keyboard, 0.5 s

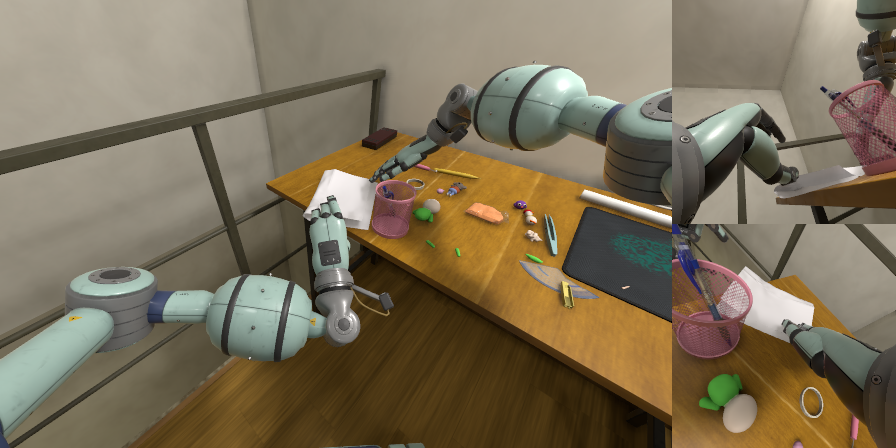R 187 352 578, 14 99 -7, -89 16 43, 27, tips 55 104 74, 27 143 97, 5 149 107, -17 145 98. L -5 327 436, -4 22 97, 17 96 -21, 27, tips 15 -18 125, 15 -78 126, 6 -43 75, -10 -40 66. Camera 1124, 0 63 78, 100 0 0

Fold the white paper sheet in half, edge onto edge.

R> a8 f22 w1 x1 middle 0 0 -1 L> d21 f12 w4 i5 q6 l2 x2 thumb 0 -4 0 index 0 4 0 middle 0 -1 0 ring 1 0 0
